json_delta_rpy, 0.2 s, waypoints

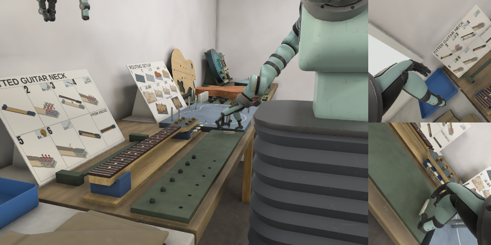R 299 -376 12, 0 1 -100, 98 18 0, 28, tips 13 11 91, 13 68 92, 5 36 62. L 501 253 389, 0 0 -100, -100 0 0, 70, tips 12 2 105, 18 -80 105, 3 -81 105. Base. Camera 77 774 329, 32 -92 -24, -94 -33 0

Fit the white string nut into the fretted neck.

{"right": {"position": {"x": -0.4, "y": 0.2, "z": -5.7}, "grip": 0.36, "thumb": {"thumb_x": -0.5, "thumb_y": -0.3, "thumb_z": -0.1}, "index": {"index_x": 0.0, "index_y": -0.7, "index_z": 0.0}, "middle": {"middle_x": 0.0, "middle_y": 0.0, "middle_z": 0.1}}, "left": {"position": {"x": -0.1, "y": 0.3, "z": 0.0}, "rotation": {"roll": -0.4, "pitch": 0.2, "yaw": 0.1}, "thumb": {"thumb_x": 0.1, "thumb_y": -1.0, "thumb_z": 0.0}, "index": {"index_x": 0.0, "index_y": -0.1, "index_z": 0.0}, "middle": {"middle_x": 0.0, "middle_y": -0.2, "middle_z": 0.0}}, "base": {"forward": 0.4, "left": 0.4, "turn_left": 0.0}}
